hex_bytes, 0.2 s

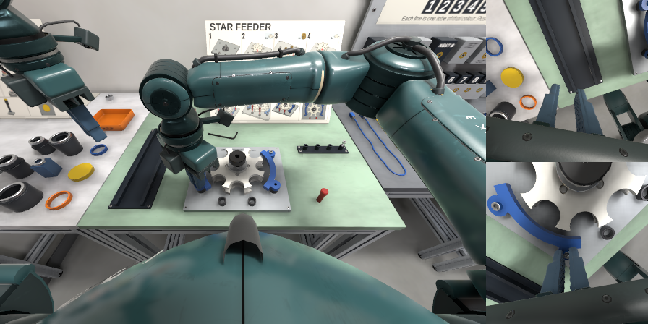R -102 318 224, -2 100 0, 77 1 -63, 9. L -290 212 265, 1 100 -1, 82 -1 -57, 22. Base. Head 0 49. Camera 372, 0 75 66, 100 0 0

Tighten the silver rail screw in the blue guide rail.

7FE7FB8018027F8AD8D4D800800800800800800CBA800800800800800
